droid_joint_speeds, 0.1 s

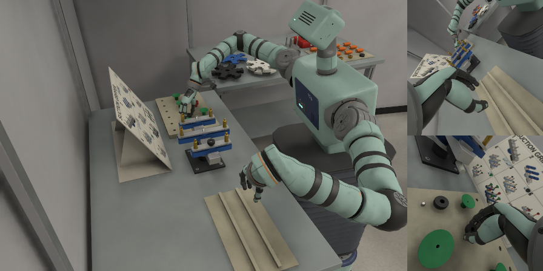R joints 70 86 -64 112 99 -49 21, 528 -269 15, 1 0 -100, 80 60 0, 19, tips 13 21 105, 18 54 105, 3 53 105. L joints 39 82 -1 99 157 -114 -15, 442 356 140, 1 0 -100, -13 99 0, 36, tips 13 -15 104, 18 -64 105, 3 -63 105. Torso joints 179. Base. Camera 656 911 750, -13 -80 -58, -98 18 -3

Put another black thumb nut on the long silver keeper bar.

[0.00, 0.00, 0.00, 0.00, 0.00, 0.00, 0.00, 0.94, 0.000, 0.010, 0.001, -0.009, 0.006, 0.010, 0.006, 0.015, 0.004, 0.00, 0.00, 0.00, 0.00, 0.00, 0.00, 0.00, 0.55, 0.000, 0.000, 0.000, 0.000, 0.000, 0.000, 0.000, 0.000, 0.000, 0.000, 0.000, 0.000, 0.00]
